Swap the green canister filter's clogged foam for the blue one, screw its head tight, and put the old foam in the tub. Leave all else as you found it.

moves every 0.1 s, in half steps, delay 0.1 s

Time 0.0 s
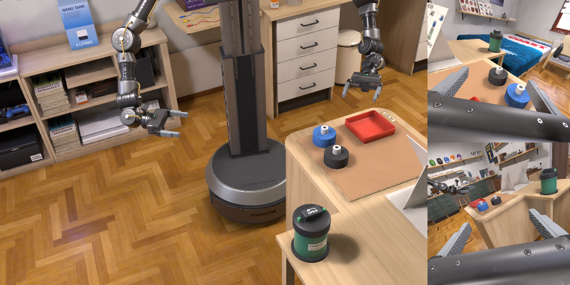C539 R442760608597507477476507403110e389696670 L616761630452517414413504549110e644698733

hold
B500500497
B500500490
B500500481
B500500471
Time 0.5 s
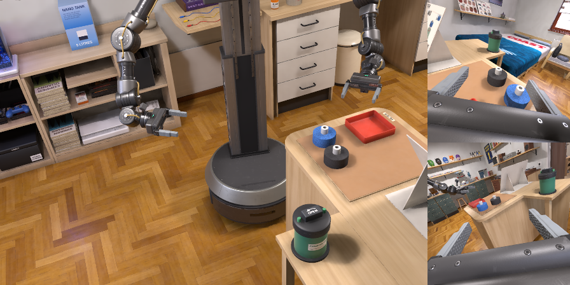C539 R439760609597507475474507404110e389696671 L614761628451517415414504551110e644698731

R496500501 L498500498 B500500462
B500500453
B500500446
L498498500 B500500439
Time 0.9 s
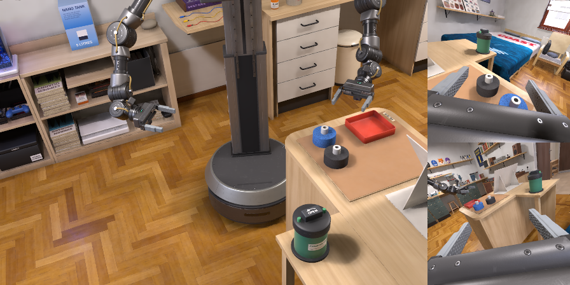C539 R424760619593507463463507407110e382696685 L599761615440517422421504561110e643698717

R498500502 B500500433
B500500428
L498500500 B500500424
B500500422
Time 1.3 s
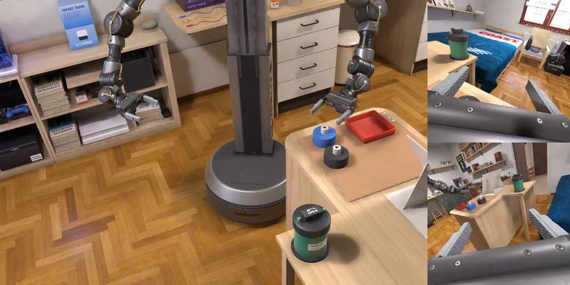C539 R401760640583507445444507417110e375696711 L572761599425517436435504576110e637698690

L500500500 B500500420
B500500420
B500500421
B500500422
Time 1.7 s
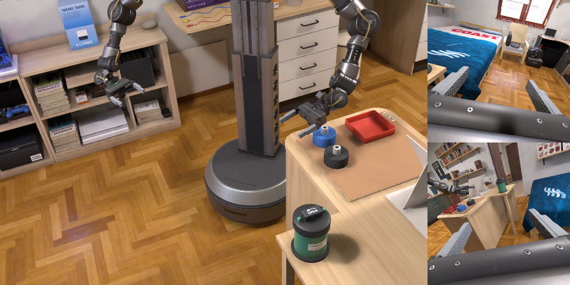C539 R381760668567507426426507433110e373696744 L537761588412517456456504589110e622698661

B500500425
B500500430
B500500435
B500500441
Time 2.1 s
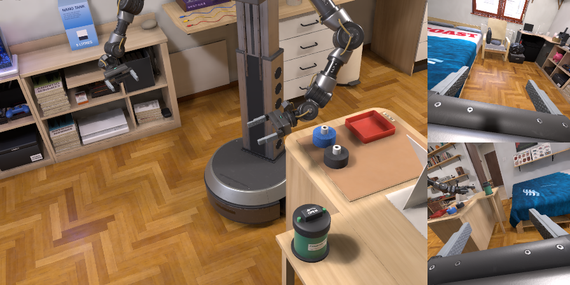C539 R370760699549507413413507451110e378696775 L504761586404517476477504597110e602698637

B500500448
L502500500 B500500457
R502500498 B500500465
B500500474
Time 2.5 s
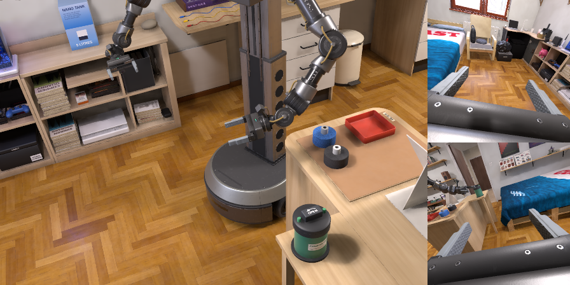C539 R366760720535507407407507465110e387696796 L481761588402517491491504600110e585698623

L502500500 B500500483
R499498496 L504500499
B506500498
R502500498 B516500497
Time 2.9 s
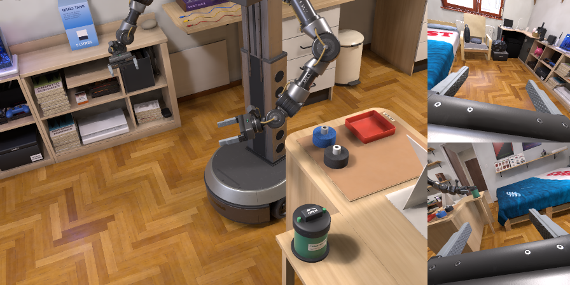C539 R365760726531507405405506469110e390696803 L475761589402517495496504600110e579698619

B528500494
B539500492
B549500489
B557499487
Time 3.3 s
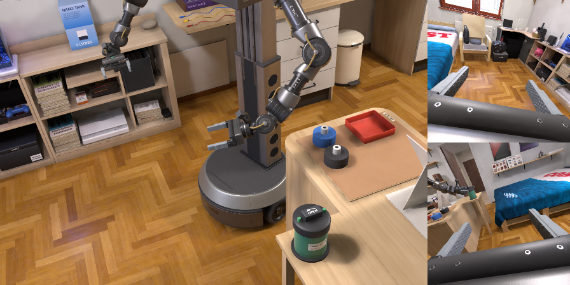C539 R355760720530507405405506471110e382696797 L462761582402517497498505600110e568698611

B561499486
B564499486
B563499487
B559499487
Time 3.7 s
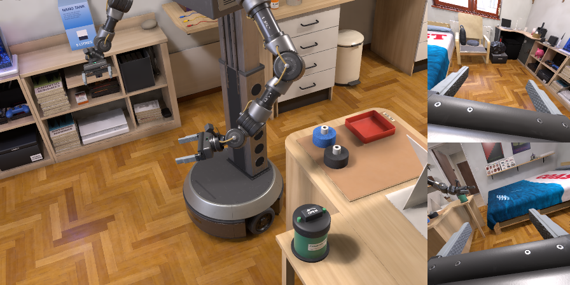C539 R332760710525507404403507475110e364696786 L434761567402517501502504600110e542698593

B555499489
B547500490
B537500493
B525500494
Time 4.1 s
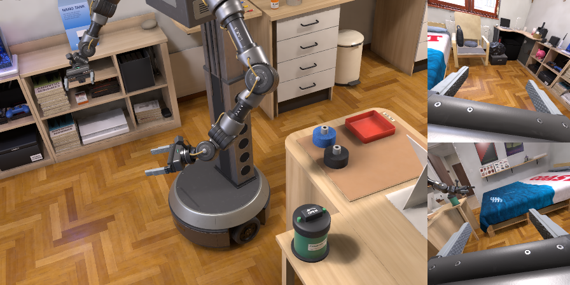C539 R313761701522507403403507478110e347696777 L410762555402518504505504600110e518698577

B513500496
B504500500
B502500506
B504500512
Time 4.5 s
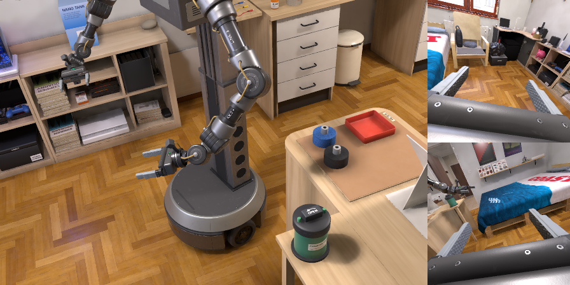C539 R310761700522507403403507479110e342696774 L405761553402517505506504600110e511698572

R498500498 B507500518
B511500524
R497502496 L499502496 B513500530
B515500535
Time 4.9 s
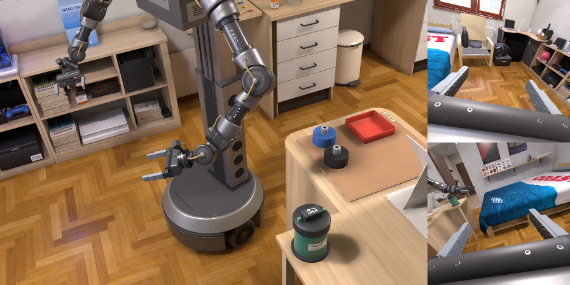C539 R306760689527507404404507473110e336696766 L411761548402517499500504600110e515698574

R502498500 B518501541
B520501546
R499500496 B522501550
B525501555
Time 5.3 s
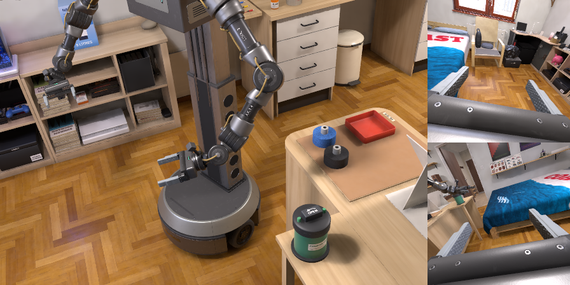C539 R302760665540507408408506461110e322696747 L424761539402517486487504599110e523698577

B527501560
L502500500 B528502563
B530502568
R502498498 B531502570
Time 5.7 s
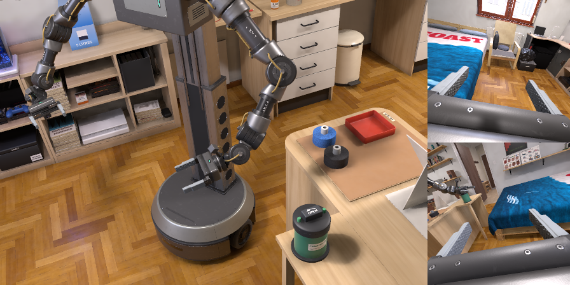C539 R301760629556507418417507444110e306696715 L445761529407518468469504595110e534698584

R502500498 B532502572
B534503577
B535503579
L502502498 B536503579
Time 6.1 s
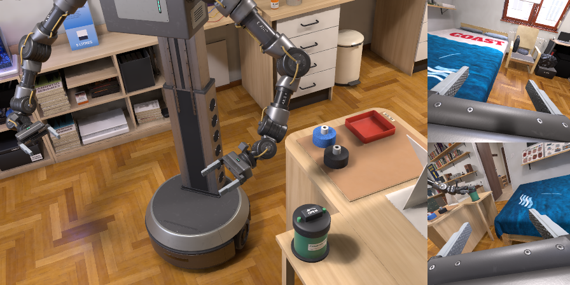C539 R309760586574507433432507427110e294696672 L472761522417517448448505585110e546698596

B537503581
B537503583
B537503583
L502500502 B537503583
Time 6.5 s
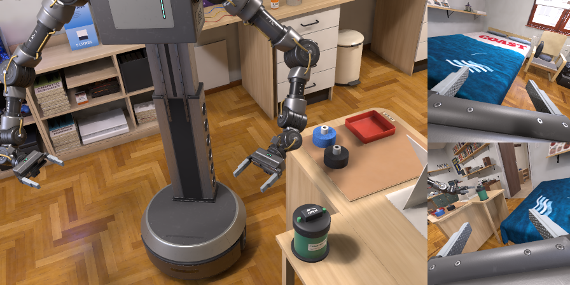C539 R329760543588507453453507412110e293696622 L503761521432518429428504569110e555698612

B537503584
B537503584
B538503583
B537503581
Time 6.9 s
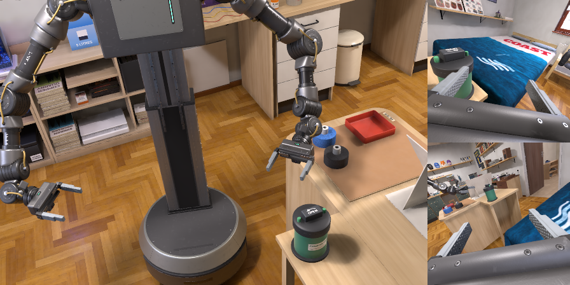C539 R359760505597507477477507403110e304696573 L533761529453517414413504549110e561698630

B535503580
B534503578
B533503574
B532503571
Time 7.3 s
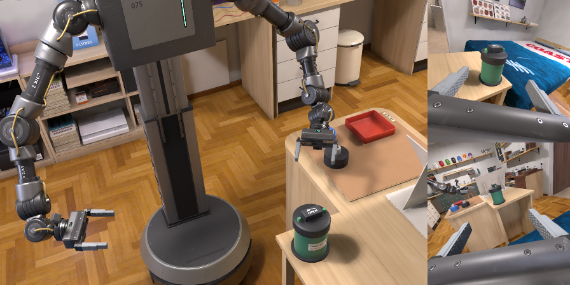C539 R397760478600507502501507400110e327696529 L559761543475517405404504526110e562698648

L500500500 B531503568
B530503565
L500500498 B527502559
B526502556
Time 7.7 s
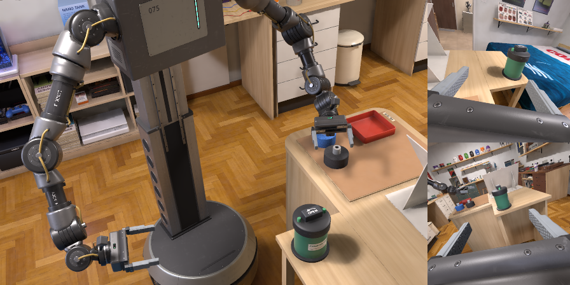C539 R433761462597507523522507403110e355696497 L579761560496518402400504505110e559698663

B523502552
B521502548
R498500500 B519502542
B517502538
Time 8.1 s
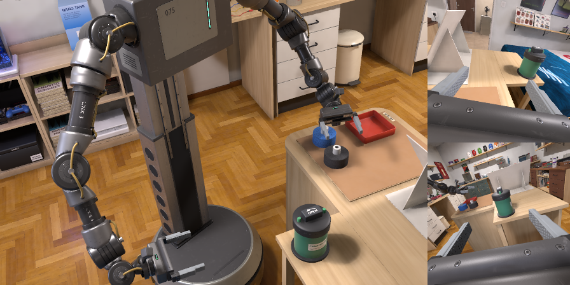C539 R462760455592507538537507407110e381696477 L591761574511517402401504489110e554698674

B514501531
B512501526
R496498501 L498498498 B510501522
B507501517
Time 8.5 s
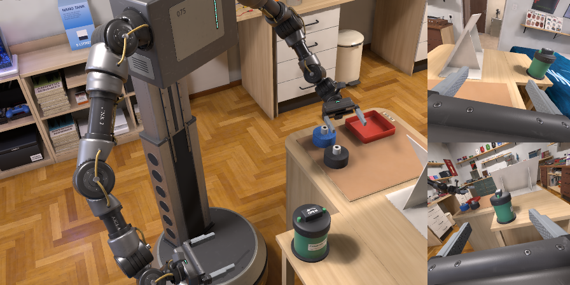C539 R480761453589507546546507411110e398696466 L597761584520517404402504480110e551698680

R496500501 L500500498 B504501511
hold
hold
hold
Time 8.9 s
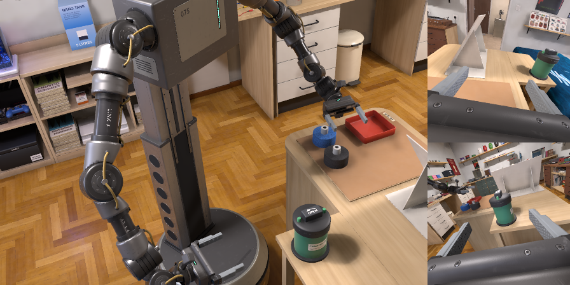C539 R484761453587507548548507412110e403696464 L598761586523517404403504478110e550698682

hold
hold
hold
hold
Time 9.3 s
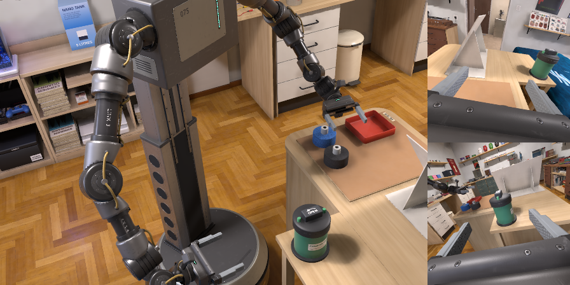C539 R484760453587507548548507412110e404696463 L598761586523517404403504478110e549698682

hold
B500500500
R500510500e500510500 L500508500e500510500
R500526500e500526500 L500526500e500526500
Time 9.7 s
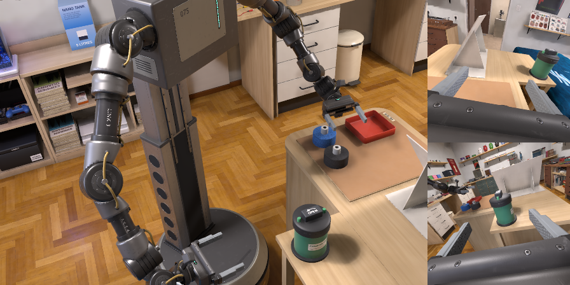C539 R484761453587507548548507412110e404696463 L598761587523517404403504478110e549698682

R500538500e500538500 L500538500e500538500
R500540500e500540500 L500540500e500540500
R500534500e498536498 L500534500e500536502
R500520500e498522498 L500520500e500522502
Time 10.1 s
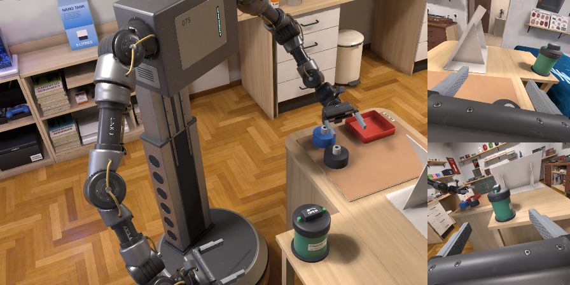C539 R484769453587507548548507412110e404704464 L598770587523517404403504478110e549705682

hold
hold
hold
hold
R504498501502500502460 L500502498
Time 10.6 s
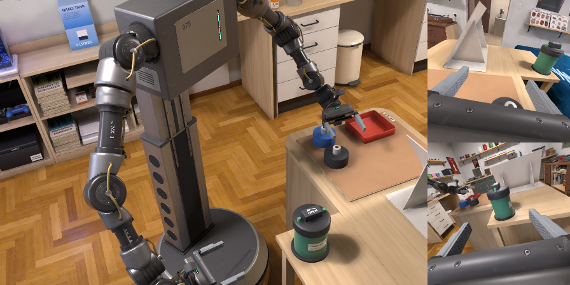C539 R484770453587507548548506412110e404706463 L598771587523517404403504478110e549708682

R519490505508502511460 L497508494509500505500
R535478507516506524460 L494516487516500512500
R554466512526512537471 L489524479525500519500
R569460518533516546500 L481528470530500522500
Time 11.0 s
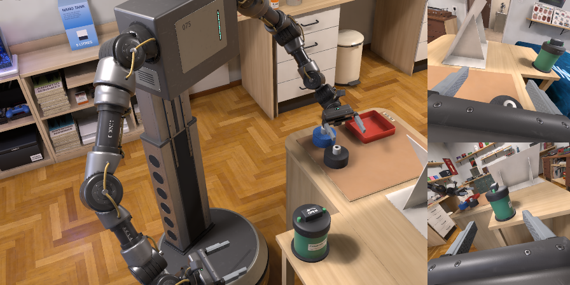C539 R488768454587511547545516412080e402702461 L597773585522524405403502478110e551707682

R572458524536518549500 L477528465532500524500
R572458524538520553500 L472526460532500522500
R568464524538522551500 L467522456529500520500
R567466528538526551500 L462520451527500520500
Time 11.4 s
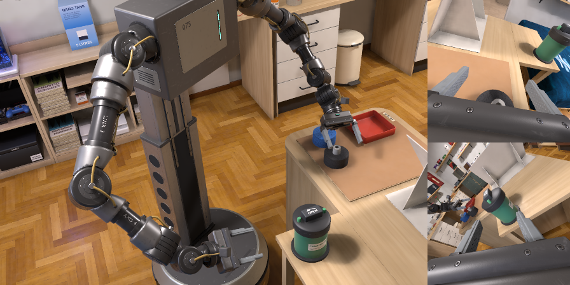C539 R504759459586531541521552417066e399692454 L592779578517548414403491476110e556705680

R563470529538528549500 L460516449525500517500
R561474527536530549500 L456514446520500515500
R559478530535534547500 L453512440518502513500
R555480530533536548500 L452510438516502512500
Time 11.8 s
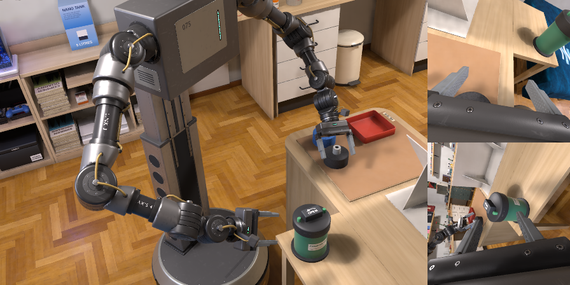C539 R518753465578551536481574436066e407689450 L583783567510564424405483474110e560707672

R551484531533538548500 L450508437514500510500
R549486531531540546500 L448506435511500508500
R545490532529542544500 L448504433509502507500
R543492530527544545500 L448502435507502503500
